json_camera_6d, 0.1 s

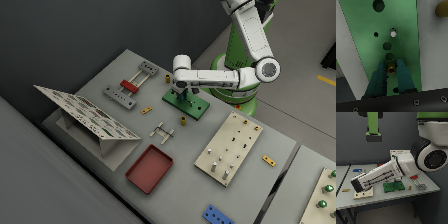R 74 -75 1168, 6 53 85, -61 69 -38, 23. Base. Camera 993, -6 -53 -85
{"arm": {"position": [0.074, -0.075, 1.168], "rotation": [0.789, 0.494, -0.367, -0.612, 0.692, -0.383], "gripper": 0.023}, "base": [0.000, 0.000, 0.000]}

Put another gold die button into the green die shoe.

{"arm": {"position": [0.074, -0.079, 1.161], "rotation": [0.789, 0.494, -0.367, -0.612, 0.692, -0.383], "gripper": 0.023}, "base": [0.000, 0.000, 0.000]}
